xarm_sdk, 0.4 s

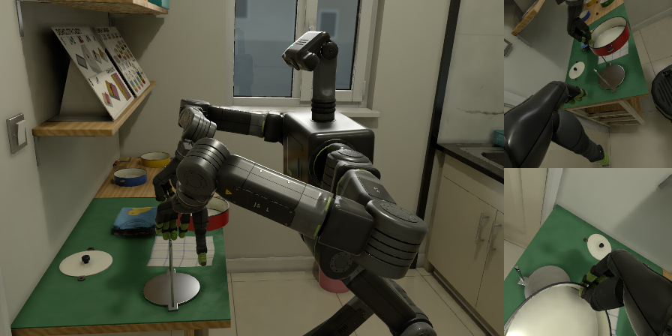R 417 6 235, -16 9 -98, 96 -22 -17, 0, tips 15 40 124, 21 51 125, 3 52 125, -12 47 121, -28 49 109. L 383 336 294, 0 0 -100, -35 94 0, 96, tips 15 12 123, 21 -106 124, 4 -106 125, -13 -107 122, -28 -104 102. Base. Camera 408 1094 700, -18 -93 -31, -98 18 3
right.set_servo_cartesian([416.7, 6.2, 234.7, -170.1, -2.9, 76.7])
right.set_gripper_position(0)
right.move_thumb(15.3, 39.6, 123.7)
right.move_index(21.0, 50.5, 125.4)
right.move_middle(3.4, 51.9, 124.7)
right.move_ring(-12.0, 46.8, 121.4)
right.move_little(-28.0, 49.0, 109.3)
left.set_servo_cartesian([383.2, 335.9, 294.0, -179.8, -0.2, -159.8])
left.set_gripper_position(850)
left.move_thumb(15.0, 12.0, 123.1)
left.move_index(21.1, -105.7, 124.2)
left.move_middle(4.0, -106.2, 125.3)
left.move_ring(-12.5, -106.9, 121.5)
left.move_little(-28.1, -104.4, 102.2)
base.move(0.0, 0.0, 0.0)

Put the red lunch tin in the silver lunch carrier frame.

right.set_servo_cartesian([455.5, 20.5, 224.1, -168.2, -3.3, 75.4])
right.move_thumb(19.9, 77.5, 101.4)
right.move_index(18.1, 21.4, 108.3)
right.move_middle(4.2, 44.9, 121.5)
right.move_ring(-11.4, 44.7, 120.0)
right.move_little(-27.9, 49.0, 109.3)
left.set_servo_cartesian([383.1, 335.0, 294.6, -179.8, -0.2, -159.8])
